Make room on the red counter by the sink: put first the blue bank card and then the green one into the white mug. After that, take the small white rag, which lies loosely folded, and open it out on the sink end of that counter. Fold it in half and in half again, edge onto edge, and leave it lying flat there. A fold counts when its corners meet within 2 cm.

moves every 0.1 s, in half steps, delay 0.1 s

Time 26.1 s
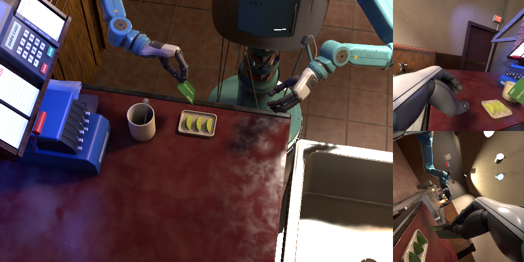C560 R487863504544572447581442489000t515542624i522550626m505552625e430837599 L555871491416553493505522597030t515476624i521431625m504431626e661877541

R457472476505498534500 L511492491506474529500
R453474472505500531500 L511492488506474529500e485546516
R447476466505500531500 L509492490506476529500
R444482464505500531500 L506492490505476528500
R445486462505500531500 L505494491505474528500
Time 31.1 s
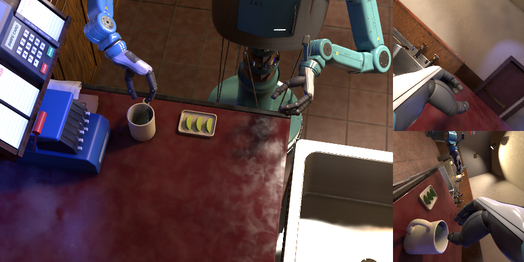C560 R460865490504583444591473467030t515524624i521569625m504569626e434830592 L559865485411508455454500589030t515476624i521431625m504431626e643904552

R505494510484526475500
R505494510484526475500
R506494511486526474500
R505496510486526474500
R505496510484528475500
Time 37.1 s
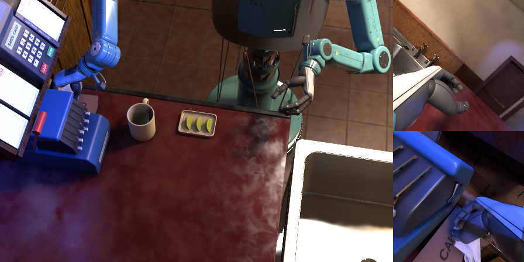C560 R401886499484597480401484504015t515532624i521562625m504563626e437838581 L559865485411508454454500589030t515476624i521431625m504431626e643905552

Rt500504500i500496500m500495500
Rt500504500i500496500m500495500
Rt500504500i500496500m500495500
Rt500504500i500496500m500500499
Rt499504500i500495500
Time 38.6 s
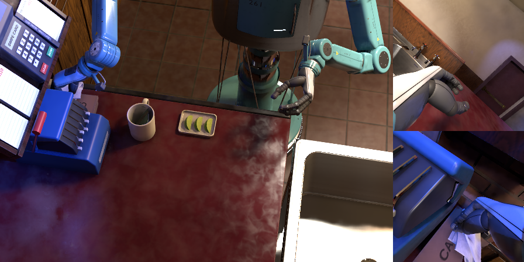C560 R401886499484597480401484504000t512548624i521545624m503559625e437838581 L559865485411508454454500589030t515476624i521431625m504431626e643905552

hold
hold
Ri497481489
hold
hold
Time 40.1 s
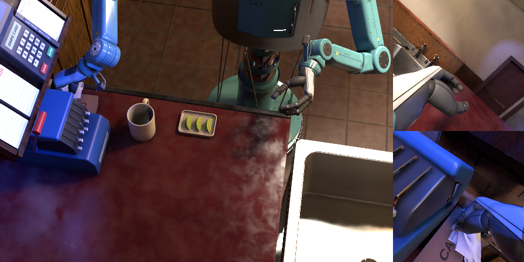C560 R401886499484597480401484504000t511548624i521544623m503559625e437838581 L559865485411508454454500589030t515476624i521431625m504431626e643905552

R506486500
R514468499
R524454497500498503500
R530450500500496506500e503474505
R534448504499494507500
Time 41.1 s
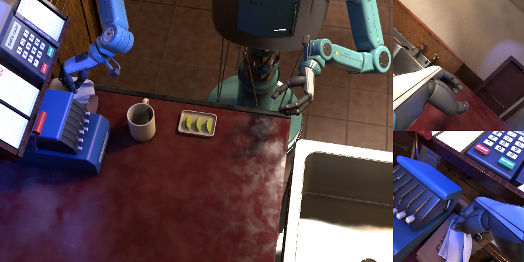C560 R410871500480596479402479499000t511548624i521544623m503558625e437832584 L559865485411508454454500589030t515476624i521431625m504431626e643904552

hold
hold
hold
R516476500502498507500
R533450502504494517500
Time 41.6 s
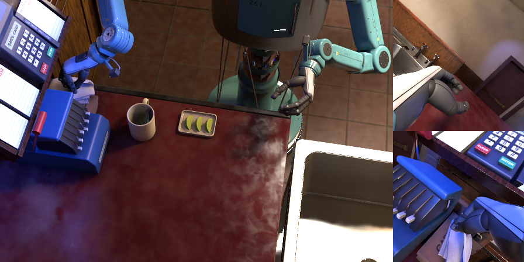C560 R410871500480596479402479499000t511548624i521544623m503558625e437832584 L559865485411508454454500589030t515476624i521431625m504431626e643904552

R549426506503490524500m502487494
R554414505505488528500e514460499
R555406504506488529500e520454496
R555404504506490529500i497480488e522454496
R551404503503490527500e524454497
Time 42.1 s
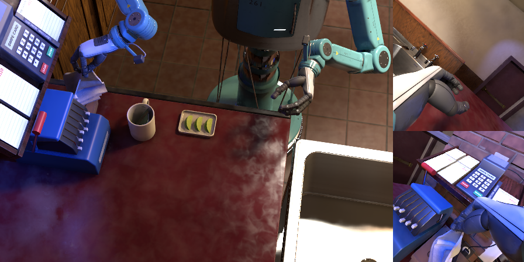C560 R422850501460589479410458489000t512548624i521544623m504559625e440824583 L559865485411508454454500589030t515476624i521431625m504431626e643904552

R544402502500490527500
R538400502500492527500
R538400502499492528500
R542400497499490528500
R549406496499490528500e534456498
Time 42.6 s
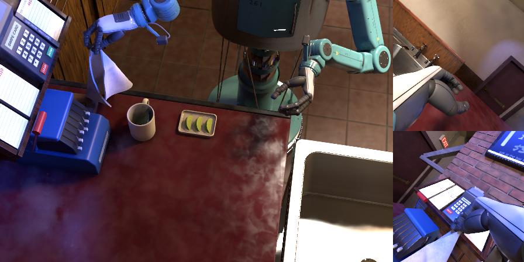C560 R433824501441577476425437482000t512549623i521544623m504559625e446813583 L559865485411508454454500589030t515476624i521431625m504431626e643904552

R563418489499490526500e545454489
R578434481499492523500
R592456472498492517500
R600476466499492513500
R601490464499494510500e570482455
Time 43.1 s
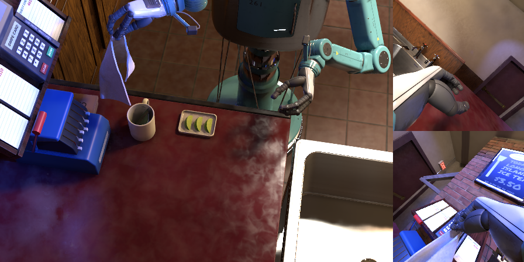C560 R452806496429564469440423477000t512549623i521544623m504559625e458803578 L559865485411508454454500589030t515476624i521431625m504431626e643904552

R603498463499494510500e574486456
R601504461498494509500e574496456
R595512462498494509500e572504455
R584518465e568510459
R575522467e564514464
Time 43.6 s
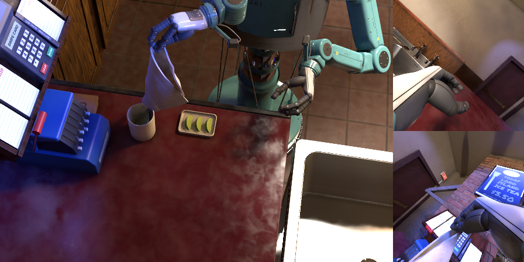C560 R477806486426558465448418476000t512549623i521544623m504559625e477801566 L559865485411508454454500589030t515476624i521431625m504431626e643904552

R566526468500498500500
R562530467
R562534467
R559534467
R551528473
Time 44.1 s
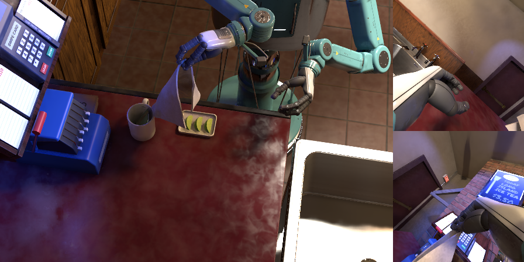C560 R494814478426558465448418475000t512549623i521544623m504559625e493807557 L559865485411508454454500589030t515476624i521431625m504431626e643904552

R537522479
R521512489
hold
hold
hold
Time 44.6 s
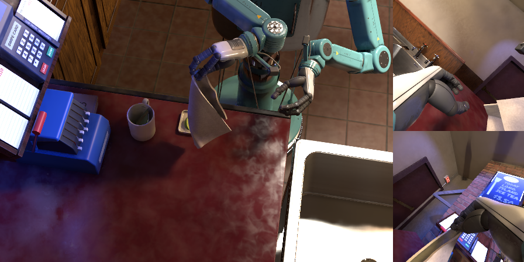C560 R501818474426558465448418475000t512549623i521544623m504559625e502812553 L559865485411508454454500589030t515476624i521431625m504431626e643904552

hold
hold
hold
hold
hold
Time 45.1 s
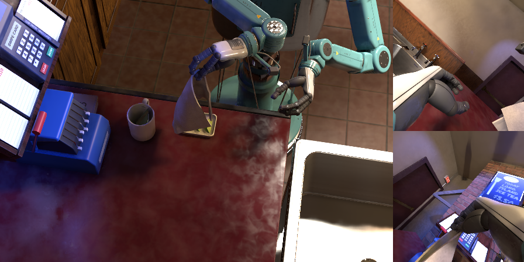C560 R501818474426557465448418475000t512549623i521544623m504559625e502812553 L559865485411508454454500589030t515476624i521431625m504431626e643904552

E506498
E527489
E558475
E588463
E602457
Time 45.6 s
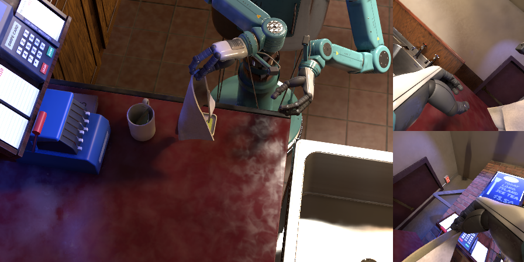C560 R501817474426557465448418475000t512549623i521544623m504559625e502812553 L559865485411508454454500589030t515476624i521431625m504431626e643904552

E596460
E569471
hold
hold
hold
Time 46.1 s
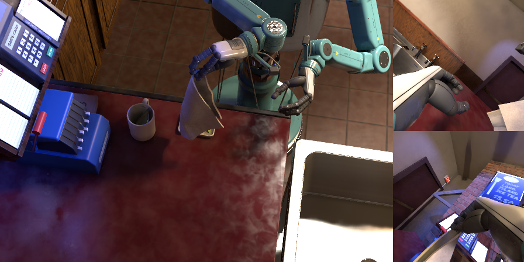C560 R501817474426557465448418475000t512549623i521544623m504559625e502812553 L559865485411508454454500589030t515476624i521431625m504431626e643904552

hold
hold
hold
hold
hold
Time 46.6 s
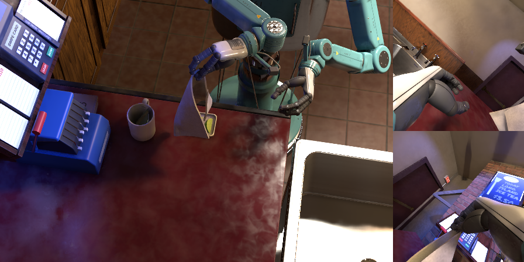C560 R501818474426557465448418475000t512549623i521544623m504559625e502812553 L559865485411508454454500589030t515476624i521431625m504431626e643904552

hold
hold
hold
hold
hold
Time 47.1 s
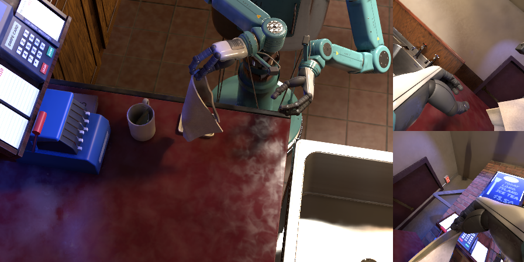C560 R501818474426557465448418475000t512549623i521544623m504559625e502812553 L559865485411508454454500589030t515476624i521431625m504431626e643904552

hold
hold
hold
hold
hold
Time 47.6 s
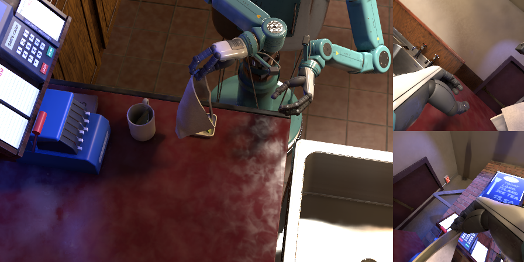C560 R501817474426557465448418475000t512549623i521544623m504559625e502812553 L559865485411508454454500589030t515476624i521431625m504431626e643904552

hold
hold
hold
hold
hold
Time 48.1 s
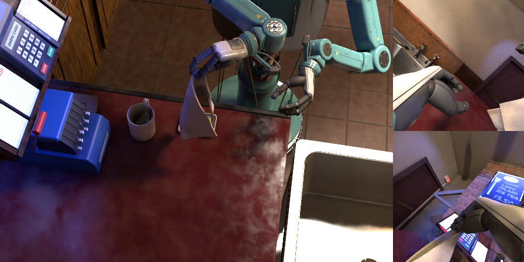C560 R501818474426557465448418475000t512549623i521544623m504559625e502812553 L559865485411508454454500589030t515476624i521431625m504431626e643904552

hold
hold
hold
hold
hold
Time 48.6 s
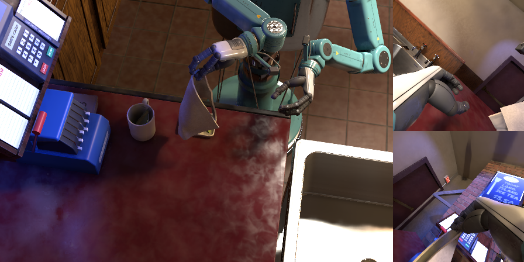C560 R501817474426557465448418475000t512549623i521544623m504559625e502812553 L559865485411508454454500589030t515476624i521431625m504431626e643904552

hold
hold
hold
hold
hold
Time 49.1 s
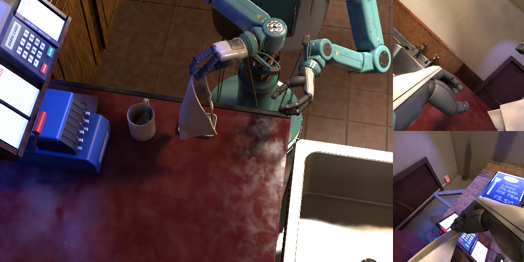C560 R501818474426557465448418475000t512549623i521544623m504559625e502812553 L559865485411508454454500589030t515476624i521431625m504431626e643904552

hold
hold
hold
hold
hold
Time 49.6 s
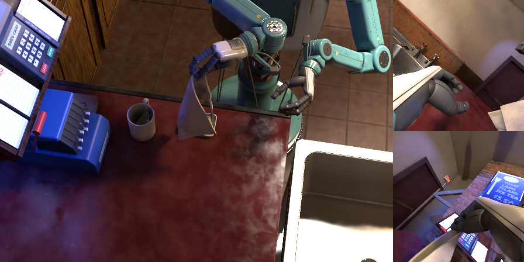C560 R501818474426557465448418475000t512549623i521544623m504559625e502812553 L559865485411508454454500589030t515476624i521431625m504431626e643904552

hold
hold
hold
hold
hold
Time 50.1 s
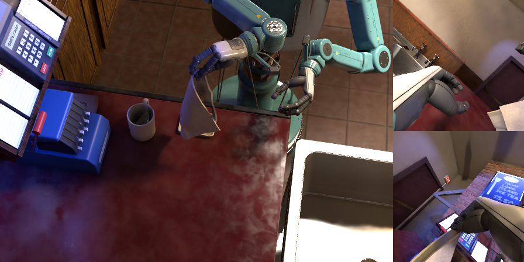C560 R501817474426557465448418475000t512549623i521544623m504559625e502812553 L559865485411508454454500589030t515476624i521431625m504431626e643904552

hold
hold
hold
hold
hold
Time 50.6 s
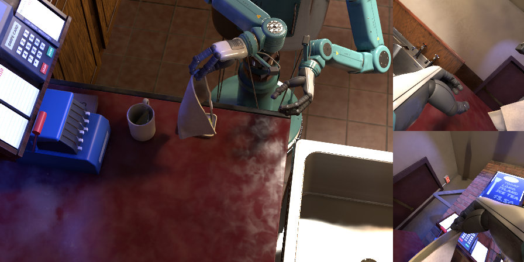C560 R501818474426557465448418475000t512549623i521544623m504559625e502812553 L559865485411508454454500589030t515476624i521431625m504431626e643904552

hold
hold
hold
hold
hold
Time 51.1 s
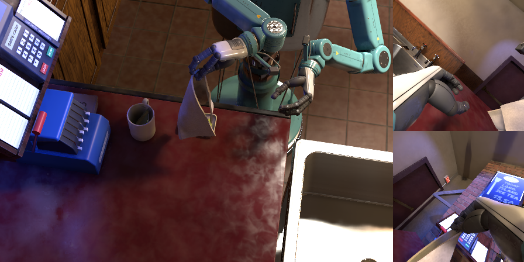C560 R501818474426557465448418475000t512549623i521544623m504559625e502812553 L559865485411508454454500589030t515476624i521431625m504431626e643904552

hold
hold
hold
hold
hold
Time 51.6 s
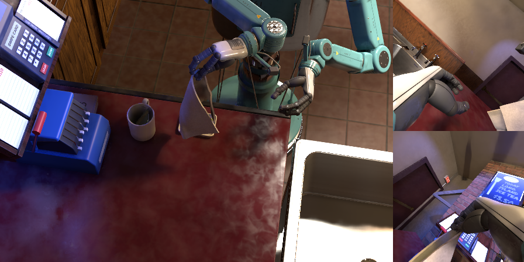C560 R501817474426557465448418475000t512549623i521544623m504559625e502812553 L559865485411508454454500589030t515476624i521431625m504431626e643904552

hold
hold
hold
hold
hold
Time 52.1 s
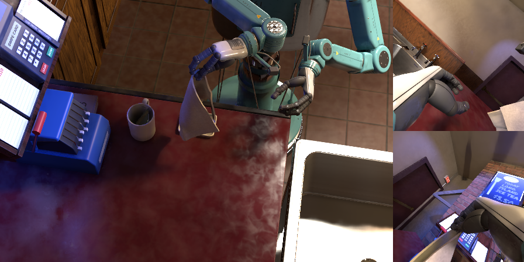C560 R501818474426557465448418475000t512549623i521544623m504559625e502812553 L559865485411508454454500589030t515476624i521431625m504431626e643904552

hold
hold
hold
hold
hold
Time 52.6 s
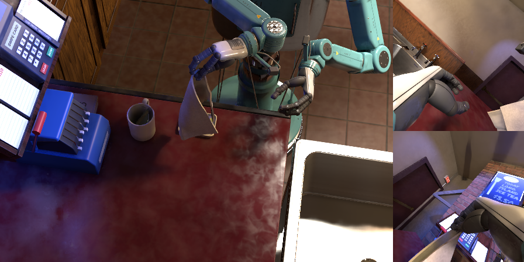C560 R501818474426557465448418475000t512549623i521544623m504559625e502812553 L559865485411508454454500589030t515476624i521431625m504431626e643904552

hold
hold
hold
hold
hold
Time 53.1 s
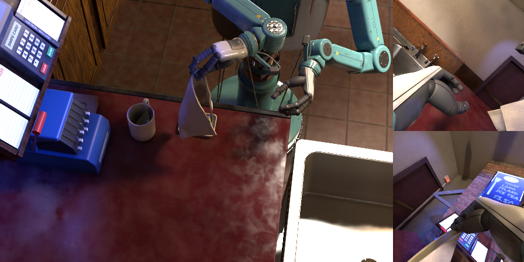C560 R501817474426557465448418475000t512549623i521544623m504559625e502812553 L559865485411508454454500589030t515476624i521431625m504431626e643904552

L481502487500508500500m500501500e502490487
L462504472499518502500t501496499i500503499m500502499
L445506456499528502500t500498500i500502500m500502500
L433508449499536502500t501496499i500503499m500502499
L427508444499538504500t501492498i500505499m500503499
